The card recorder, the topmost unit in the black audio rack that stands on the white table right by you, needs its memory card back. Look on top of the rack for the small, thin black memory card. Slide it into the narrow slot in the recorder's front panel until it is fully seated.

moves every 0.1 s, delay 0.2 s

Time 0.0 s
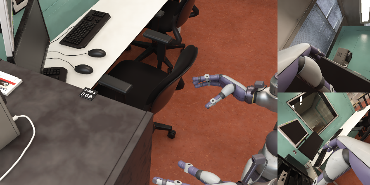C547 R562691427406527481481500598106t516488636i528615637m505616638r482616634 L521656328418519554555549567106t517512636i528385637m506384638r482384634

hold
R494497499503498501500t500502500i500499500r500497500
R484493497507495502500t500508502i500495501m500497500r501494500
R476490495512493503500t500502501i500497501r500498500
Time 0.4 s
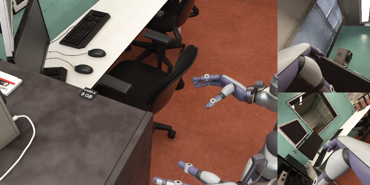C547 R561691427406527481480500598106t516488636i528615637m505616638r482616634 L521656328418519554555549567106t517512636i528385637m506384638r482384634

R473488494515491503500t500503500i500496500m500495500r500497500
R471487494515491504500t500503500i500495500m500495500r500496500
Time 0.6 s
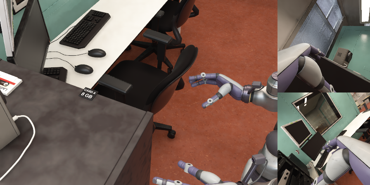C547 R557689426406527478476493597105t517492637i528612638m505614638r483612634 L521656328418519554555549567106t517512636i528385637m505384638r482384634

R472486494515491505500t500504500i500496500m500495500
R473487494516490505500t500505500i500496500m500495500r500495500
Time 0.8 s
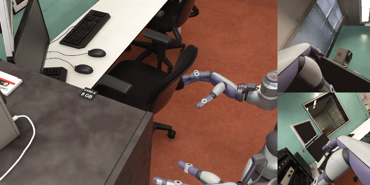C547 R551686424407528475469481593102t517493637i528610638m505612638r483611634 L521656328418519554555549568106t517512636i528385637m506384638r482384634

R475487496516490505500t500504500i500496500m500495500r500495500
R475486496516491505500t500505500i500496500m500495500r500495500
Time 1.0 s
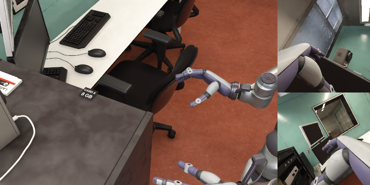C547 R544683423408528472463469588096t517496637i528607638m505609638r483608634 L521656328418519554555549568106t517512636i528385637m505384638r482384634

R475486496515491505500t500504500i500496500m500495500r500495500
R477486496515490505500t500505500i500496500m500495500r500495500
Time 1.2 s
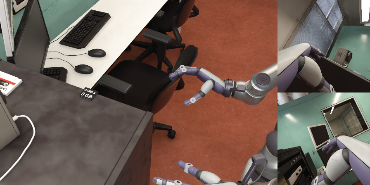C547 R539680422410528468458457580090t517499637i527604638m506606638r483605634 L521656328418519554555549567106t517512636i528385637m505384638r482384634

R478485496515490505500t500505500i500496500m500495500r500495500
R479485495515491505500t500505500i500496500m500495500r500495500
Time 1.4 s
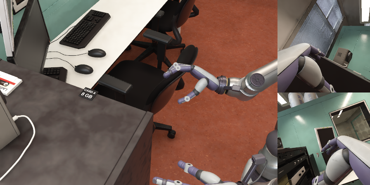C547 R532677421412530464453444569083t517502637i527601638m506602638r484601634 L521656328418519554555549567106t517512636i528385637m506384638r482384634

R478485494516490505500t500505500i500496500m500495500r500496500
R478485495516490504500t500505500i500496500m500495500r500495500
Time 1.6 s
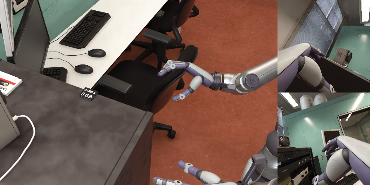C547 R529674420413531461451438561079t517504637i527599638m505600638r484599634 L521656328418519554555549567106t517512636i528385637m506384638r482384634

R478484495515491504500t500504500i500496500m500495500r500495500
R478484494515492504500t500504500i500496500m500495500r500495500
